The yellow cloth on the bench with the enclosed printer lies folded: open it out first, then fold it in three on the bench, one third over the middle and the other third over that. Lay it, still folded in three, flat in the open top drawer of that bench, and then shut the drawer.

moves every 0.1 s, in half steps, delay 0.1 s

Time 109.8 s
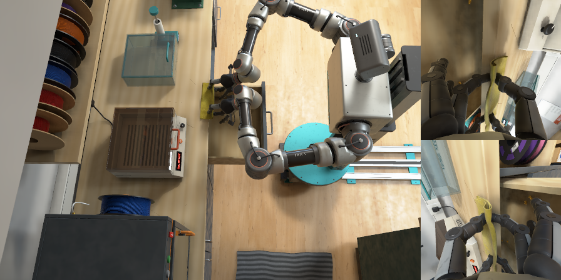C569 R474858450420560501560580499000t500488643i523577645m500505642r477578645e543791523 L474858416420560501440420501000t500512643i523421645m500495643r477421645e524801334

hold
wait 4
R505490497 L505488497499500498500
R514478489501500497500 L512476490501500497500
R527474475500500493500m500465475 L527476475500500493500e505476475
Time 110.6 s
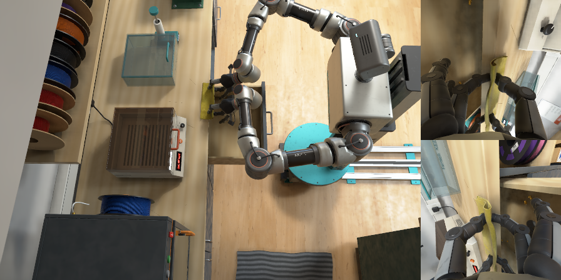C569 R475856449420560501560580499000t500488643i523577645m500505642r477578645e543790522 L475856415420560501440420501000t500512643i523422645m500495643r477422645e524800333

R540480462500500488500e493476478 L540482462500500488500
R549490451499500484500e488480467 L548488452499500484500
R552496445500500481500t500527484m500465474 L553496446500500481500
R549504447500500478500 L550504448500500478500
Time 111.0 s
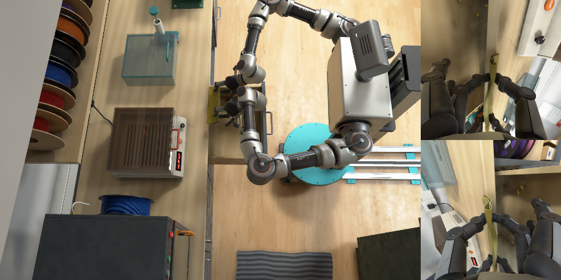C569 R485853440426567501567574498000t500488643i523577645m500505643r477578645e541786516 L484853407426568501432426501000t500512643i523422645m500495643r477422645e527796323

R543516453500500478500 L543514453499500477500
R532536465499500477500 L533534462499500477500
R521552474499500477500 L523552473501498476500
R514562481500500474500 L516564480500498474500
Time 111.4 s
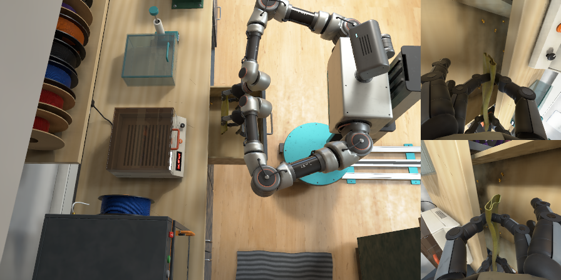C569 R493858431438579501579562498000t500488643i523577645m500505643r477578645e538790509 L493858397438579501421438501000t500512643i523422645m500495643r477422645e530799314

R512562482500500474500e490532478 L511562483498500475500
R508540490 L507538488499500484500
L504512495
hold
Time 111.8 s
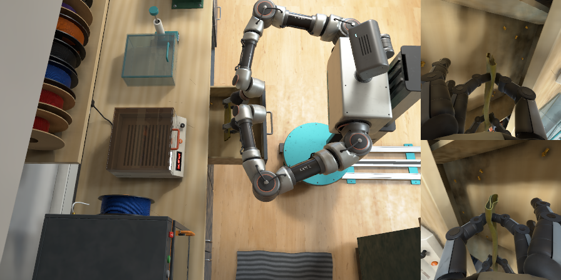C569 R496869428450586501586550498000t500488643i523577645m500505643r477578645e536794506 L495869394450587500413450501000t500511643i523422645m500495643r477422645e530804312

L501500502
hold
hold
hold
